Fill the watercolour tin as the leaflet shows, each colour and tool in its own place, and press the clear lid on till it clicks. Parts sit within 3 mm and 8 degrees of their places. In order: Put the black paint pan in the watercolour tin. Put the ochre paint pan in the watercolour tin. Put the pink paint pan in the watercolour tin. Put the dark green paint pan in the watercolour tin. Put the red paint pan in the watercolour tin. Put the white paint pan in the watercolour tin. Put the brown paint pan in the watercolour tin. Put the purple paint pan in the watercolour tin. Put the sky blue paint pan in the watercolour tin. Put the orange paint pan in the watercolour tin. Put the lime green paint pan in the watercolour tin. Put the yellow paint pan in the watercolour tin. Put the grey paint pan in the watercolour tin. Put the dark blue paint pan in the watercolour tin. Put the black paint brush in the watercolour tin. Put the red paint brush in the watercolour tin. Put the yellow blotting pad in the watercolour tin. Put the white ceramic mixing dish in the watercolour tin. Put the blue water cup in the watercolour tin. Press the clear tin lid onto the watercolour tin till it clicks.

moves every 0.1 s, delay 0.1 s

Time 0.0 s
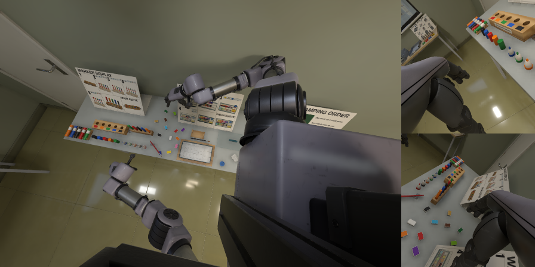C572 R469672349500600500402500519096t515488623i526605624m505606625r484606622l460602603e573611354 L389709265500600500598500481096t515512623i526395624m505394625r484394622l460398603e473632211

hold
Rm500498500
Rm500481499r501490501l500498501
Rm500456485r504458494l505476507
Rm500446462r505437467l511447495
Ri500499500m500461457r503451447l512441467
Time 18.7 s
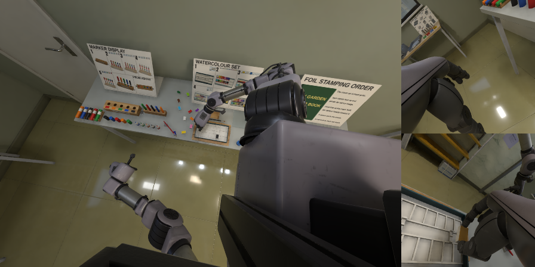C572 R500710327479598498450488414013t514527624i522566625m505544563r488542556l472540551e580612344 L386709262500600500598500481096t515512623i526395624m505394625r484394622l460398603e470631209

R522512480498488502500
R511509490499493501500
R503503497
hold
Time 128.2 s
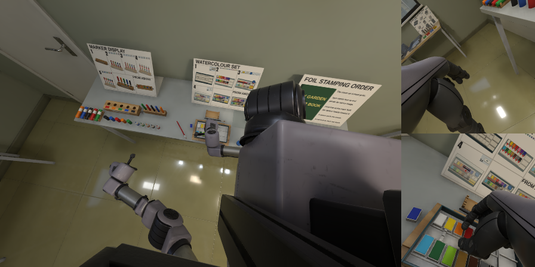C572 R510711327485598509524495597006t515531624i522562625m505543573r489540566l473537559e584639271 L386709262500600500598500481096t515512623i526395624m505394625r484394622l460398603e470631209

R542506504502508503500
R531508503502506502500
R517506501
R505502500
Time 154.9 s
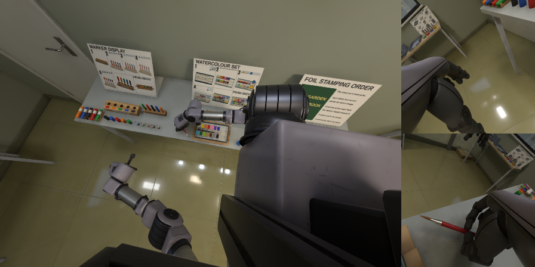C572 R468717328500600500408500460000t515538608i521554609m505544568r489540560l473538555e561645315 L386709263500600500598500481096t515512623i526395624m505394625r484394622l460398603e470631209

R555495497498471498500
R557498497498471498500
R557500496498471498500m500501499r500501499l500501499
R555502496498472498500
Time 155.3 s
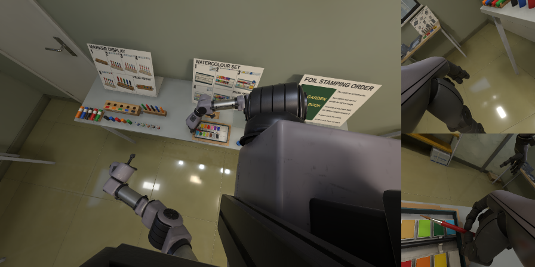C572 R492714327503600499432501426000t515538608i521554609m505544565r488541558l473539553e574631330 L386709262500600500598500481096t515512623i526395624m505394625r484394622l460398603e470631209

R545505497499476498500
R535508498499480498500
R519506499499489498500
R506502500
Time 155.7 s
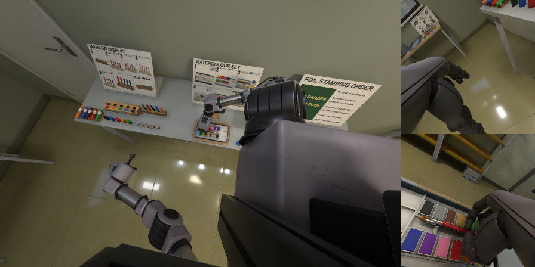C572 R509717326505600499459502409000t515538608i521554609m505545565r488542557l472540553e579623336 L386709262500600500598500481096t515512623i526395624m505394625r484394622l460398603e470631209

R501500500
hold
hold
R500499502499499500500
R500499503499498500500
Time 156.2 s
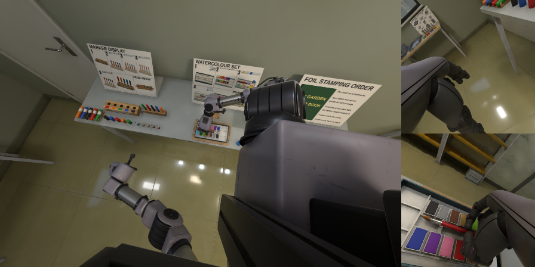C572 R510717326506600499461501408000t515538608i521554609m505545565r488542557l472540553e579623336 L386709262500600500598500481096t515512623i526395624m505394625r484394622l460398603e470631209

R499503503
R500508501
R500508499
R500506500
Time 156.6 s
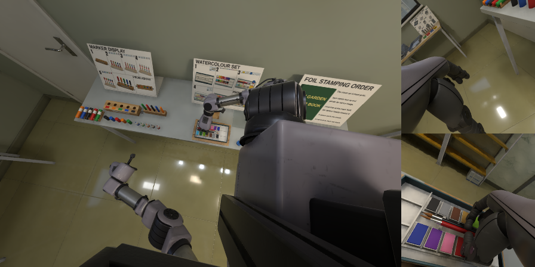C572 R510719326506600498462501408000t515538608i521554609m505545565r488542557l472540553e577624336 L386709262500600500598500481096t515512623i526395624m505394625r484394622l460398603e470631209

Rt500501500i500499500
R500501500t500499500i500501500
hold
Rt500499500i500502500
